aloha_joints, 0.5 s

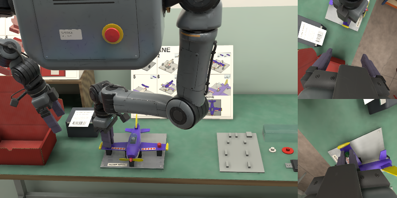R joints -2 0 -59 85 18 -85 -34, 251 73 859, 0 0 -100, 97 -26 0, 14. L joints 63 75 -122 134 -27 -28 43, 204 226 983, 6 -34 -94, -99 -17 0, 94. Torso joints 627. Base. Camera -936 -234 1737, 86 11 -50, 9 -99 -5
[1.108, 1.306, -2.125, 2.333, -0.476, -0.488, 0.746, 1.00, -0.026, -0.008, -1.022, 1.490, 0.309, -1.478, -0.595, 0.15, 0.627, 0.000, 0.000, 0.000]

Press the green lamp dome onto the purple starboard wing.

[1.108, 1.306, -2.125, 2.333, -0.476, -0.488, 0.746, 1.00, -0.029, -0.014, -1.014, 1.469, 0.303, -1.460, -0.597, 0.00, 0.627, 0.000, 0.000, 0.000]
